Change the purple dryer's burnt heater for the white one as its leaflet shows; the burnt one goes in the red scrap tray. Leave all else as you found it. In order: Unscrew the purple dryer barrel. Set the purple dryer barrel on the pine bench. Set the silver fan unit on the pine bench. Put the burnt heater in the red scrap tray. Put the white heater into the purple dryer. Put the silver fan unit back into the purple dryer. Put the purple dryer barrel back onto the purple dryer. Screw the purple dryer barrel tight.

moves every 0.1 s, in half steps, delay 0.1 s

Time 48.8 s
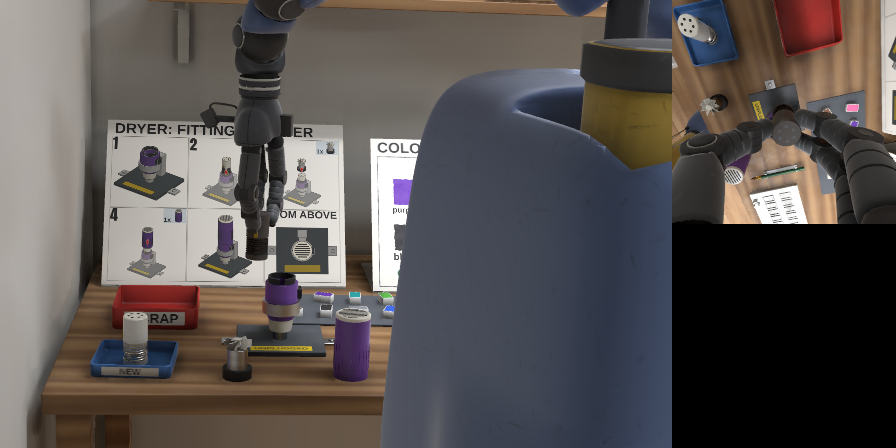C514 R477597652501600502522498597021t500477675i515521677m485522677e574463624

R405540544503550500500
R406542543503548500500e408594523
R406544543503548500500e410610529
R410548545503548500500e413620527
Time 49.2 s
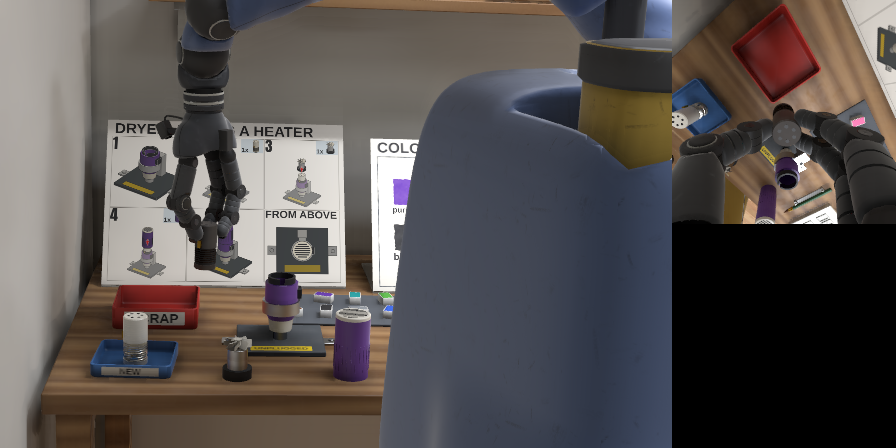C514 R457604663502600501556498583021t500477675i515521677m485522677e555480629

R427562537503538500500e424614518
R448572525504528502500e441604517
R472562510504514502500e468582521
R494544502
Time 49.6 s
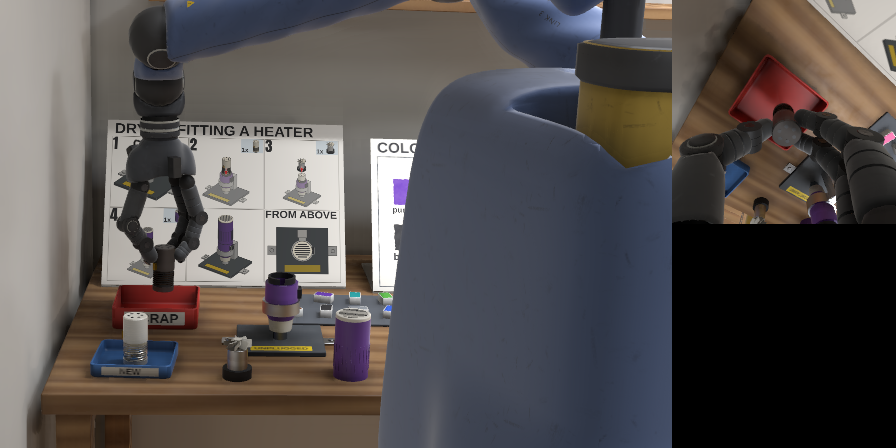C514 R438619672503600500580498560021t500477675i515521677m485522677e539503633

R504530499
R503520497501500502500
R500510497
hold
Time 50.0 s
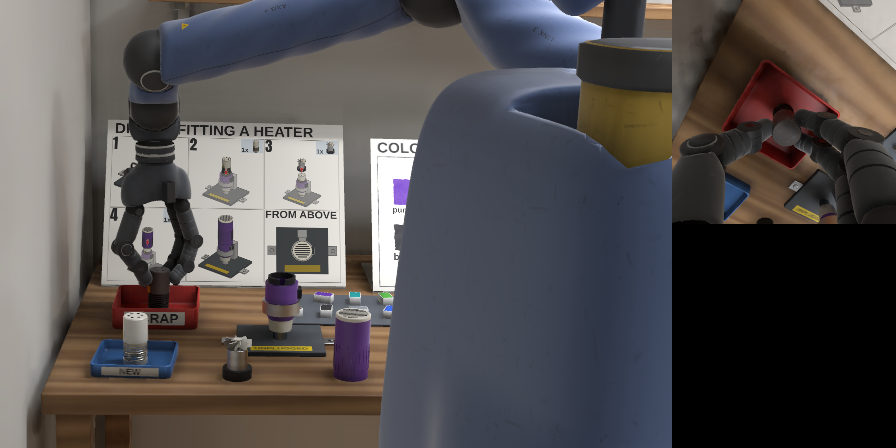C514 R437627673502600501581498559021t500477675i515521677m485522677e538510636

hold
Rt500518493i500486495m500485494
R502496499t500506498i500495498m500495498
Rt500499500i500501500m500501500
Rt500498500i500502500m500502500
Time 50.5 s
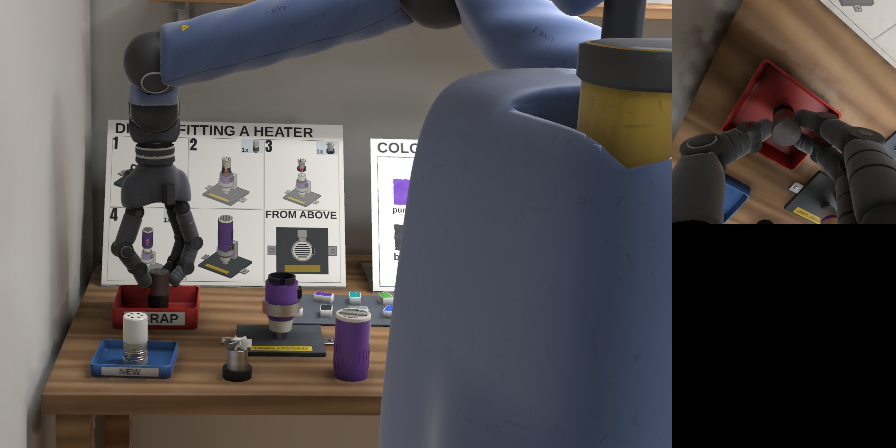C514 R437627673502600502581498559023t500476676i515521677m485522677e538510636

Rt500497500i500503500m500503500
Rt500496500i500504500m500504500
Rt500489500i500512500m500512500
R500496497t500490501i500511501m500510501
R500482497
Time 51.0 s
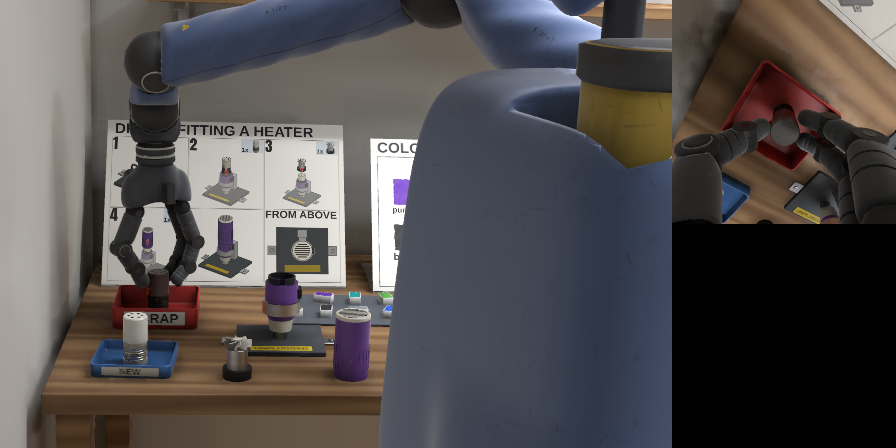C514 R437627673502600502581498559034t500470676i515527677m485528678e538510636

R501466494
R501452476500502500500m500501500
R502448449500506500500
R502464421500508500500
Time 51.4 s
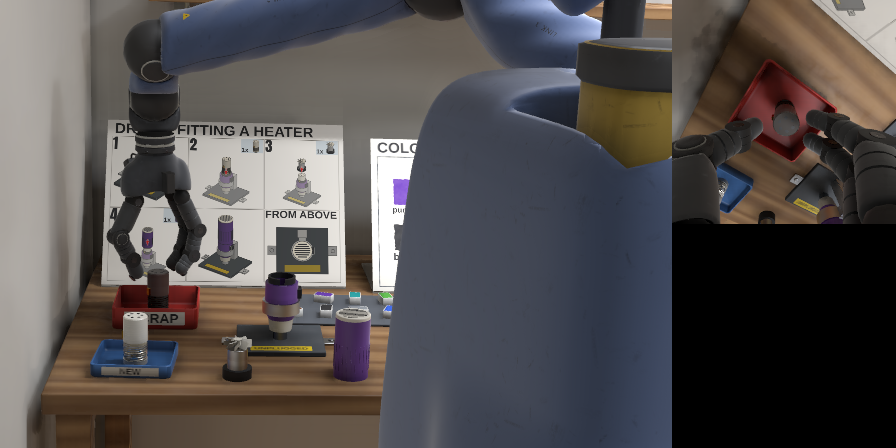C514 R437621671502600501581498558049t500464677i515535678m485535678e539506635

R503486402499510498500
R501498393499510498500
R499500395499512498500
R501500393499512498500
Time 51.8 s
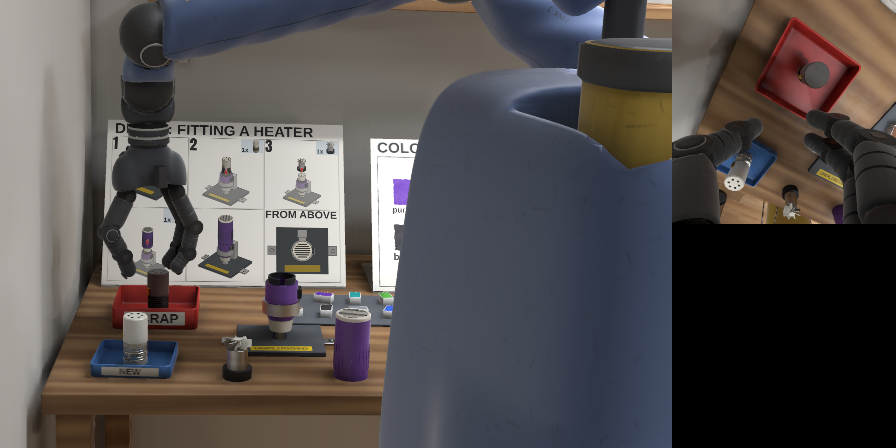C514 R437617652502600502585498552049t500463677i515535678m485535678e542501634

R504500394500510500500
R502500398498510501500
R503500405497510500500
R502500426499508498500
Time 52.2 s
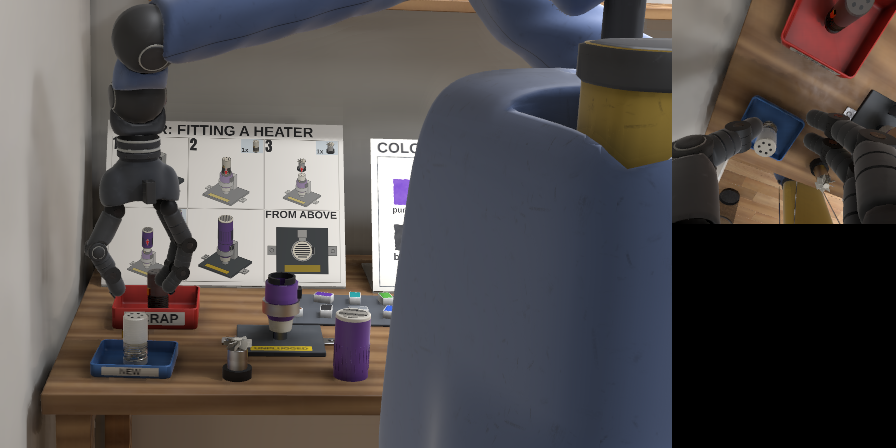C514 R437617630502600502589498545049t500463677i515535678m485535678e542500634

R501500453499504498500
R499498477
hold
hold
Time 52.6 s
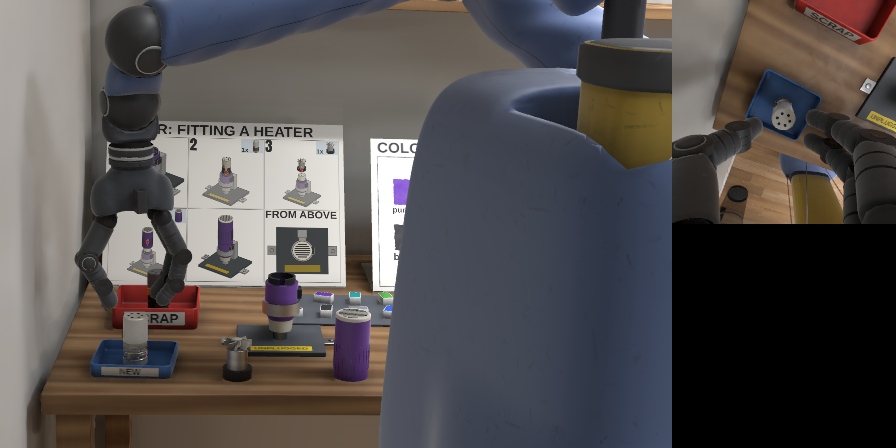C514 R437617619502600501591497541049t500463677i515535678m485535678e540500632

R502498499
hold
hold
R503498497
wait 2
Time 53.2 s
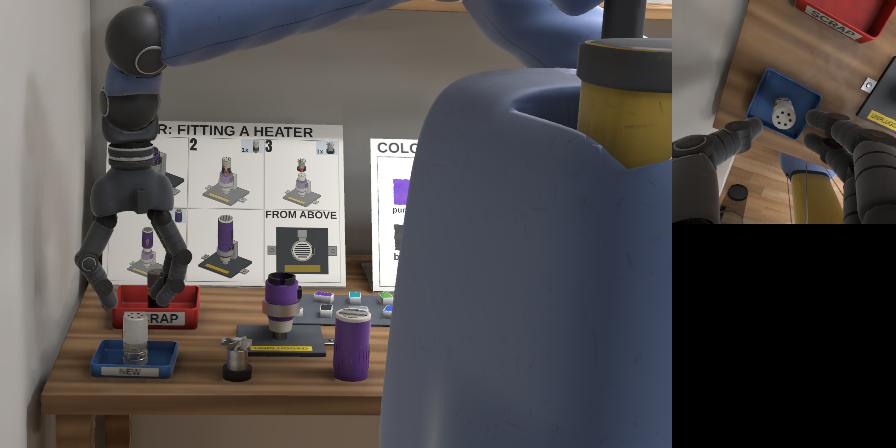C514 R437617619503600501591497542049t500463677i515535678m485535678e540500632

hold
R500500500500518500500
R500502500500540500500
R498506501500562500500e498520510
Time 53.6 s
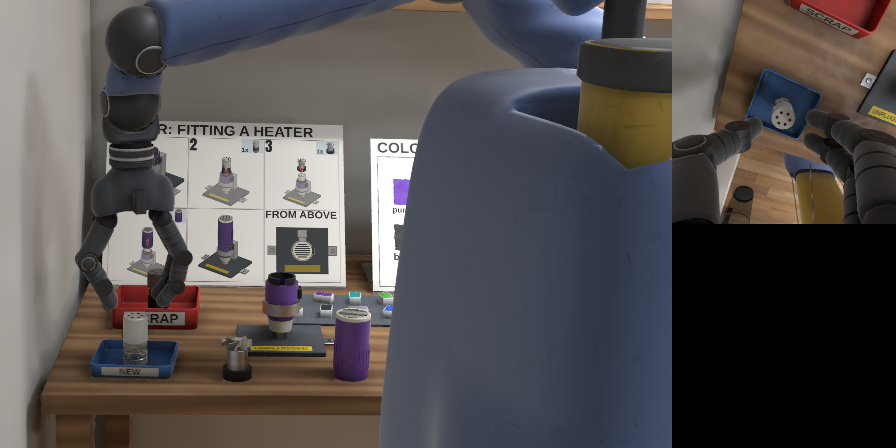C514 R437618619503600501594497533049t500463677i515535678m485535678e540501633

R498510501500578500500e495512504
R498518501502584499500e496526511
R500524500502582499500t500504500i500496500m500495500e494542518
R500530500500568500500t500512500i500488500m500488500e496526511
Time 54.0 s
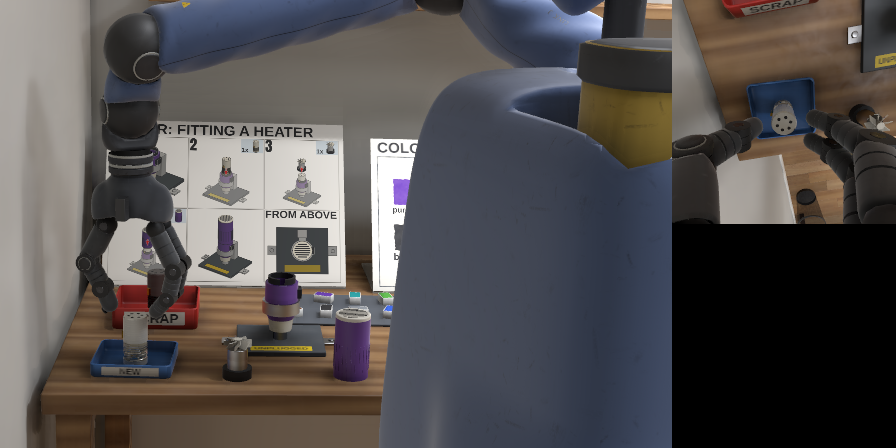C514 R437620619503600500599497484049t500463677i515535678m485535678e539505635

R500530500501548502500t500512500m500487500e497510503
R500518497501524502500t500512500i500488500m500487500
R500506497500508500500t500503499i500498499m500497499
R502498499t500510496i500493498m500492497
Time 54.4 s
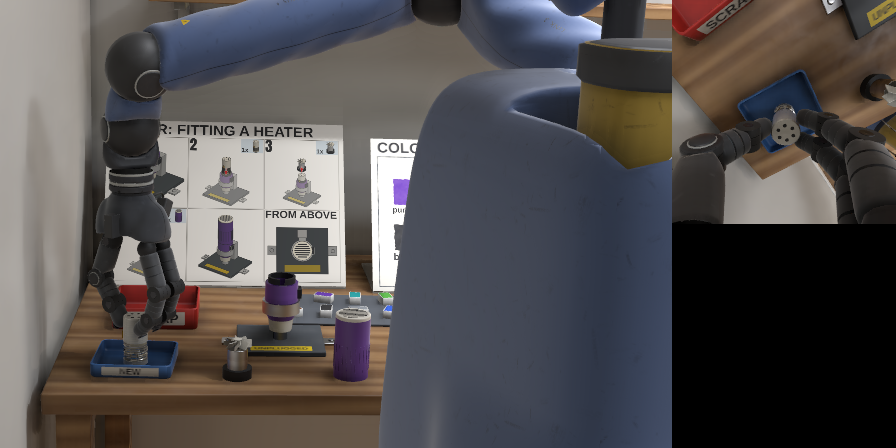C514 R437626619502600499586498449025t500475677i515523678m485523679e539509636

Rt500520492i500487495m500485494
Rt500526489i500481493m500480492
Rt500524489m500480492
Rt500524489i500480493m500478492
R502494499
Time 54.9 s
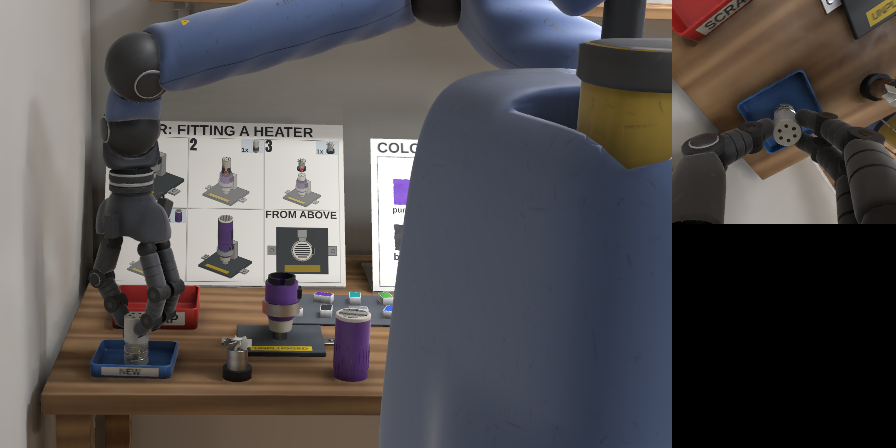C514 R437627619502600499586497449021t500478676i515522677m485523678e539509637

R502484499
R500472497t500522491i500483494m500480493
R500452497t500516494i500487496m500484495
R502438499
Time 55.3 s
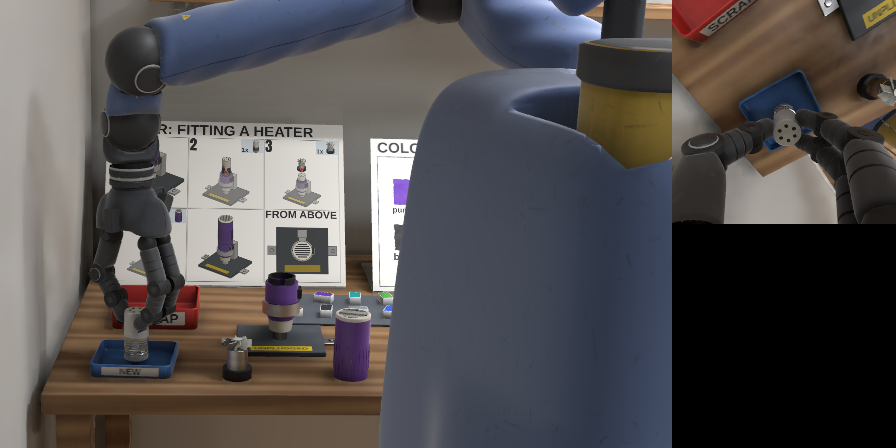C514 R437624619502600499586497449021t500478675i515522677m485523678e539507636

R502444499e507462484
R502462499e503466482
R502482499e498482488
R499492498
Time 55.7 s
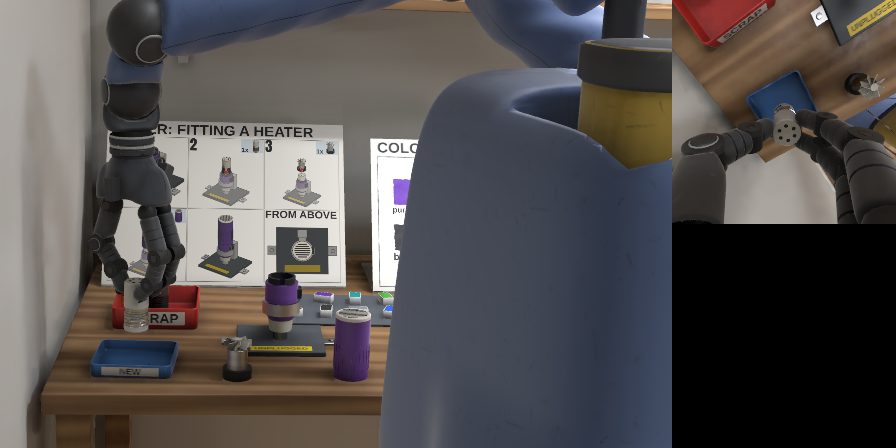C514 R437613619502600499586498449022t500478676i515522677m485523678e541499633

hold
hold
R514492504500486500500
R529486513500468500500
